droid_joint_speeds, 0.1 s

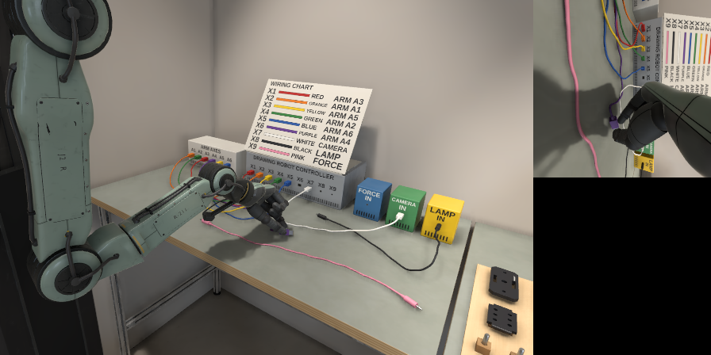R joints -60 -13 124 -6 -55 -53, 352 381 34, 70 9 -70, -13 99 1, 4, tips 20 40 148, 21 73 151, 8 53 90, -13 48 80. Torso joints 662. Base. Camera 514 -430 493, -24 90 -36, 96 27 4

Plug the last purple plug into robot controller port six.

[-0.08, 0.07, -0.07, -0.08, 0.00, 0.09, 0.96, 0.000, 0.000, 0.000, 0.000, 0.000, 0.000, 0.000, 0.000, 0.000, 0.000, 0.000, 0.000, 0.000, 0.000, 0.000, 0.00]
